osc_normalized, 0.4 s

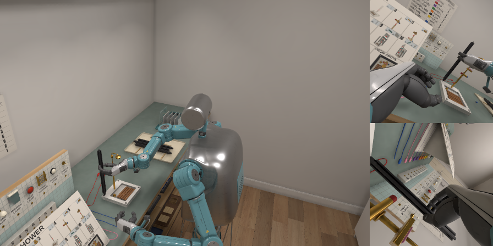R 582 162 229, 100 3 -2, -3 100 -4, 10, tips 16 34 124, 21 59 125, 4 59 126. L 348 303 111, 36 -89 -26, -93 -38 0, 31, tips 15 -23 125, 21 -70 125, 4 -70 125. Base. Camera -190 1142 1125, 28 -85 -46, -94 -34 6

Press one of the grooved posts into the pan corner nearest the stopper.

[0.007, -0.004, -0.024, 0.002, -0.025, 0.022, 1.00, 0.000, 0.000, 0.000, 0.000, 0.000, 0.000, 0.000, 0.000, 0.000, 0.000, 0.000, 0.000, 0.000, 0.000, 0.000, 0.35, 0.000, 0.000, 0.000, 0.000, 0.000, 0.000, 0.000, 0.000, 0.000, 0.000, 0.000, 0.000]
